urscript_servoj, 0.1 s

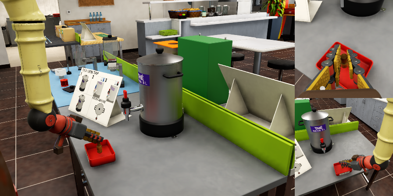R joints -18 19 70 95 0 -54 0, 538 162 88, 74 24 -63, 30 -95 0, 13. Torso joints 313. Base. Camera 125 -663 583, 59 72 -35, 76 -65 -4
servoj([-0.3074, 0.3250, 1.2217, 1.6512, -0.0022, -0.9466, 0.0003])
rq_move(230)
set_torso([0.313])
set_base([0.000, 0.000, 0.0000])

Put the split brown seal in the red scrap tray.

servoj([-0.3095, 0.3614, 1.2330, 1.6191, 0.0002, -0.9618, -0.0001])
rq_move(255)
set_base([0.000, 0.000, -0.0003])
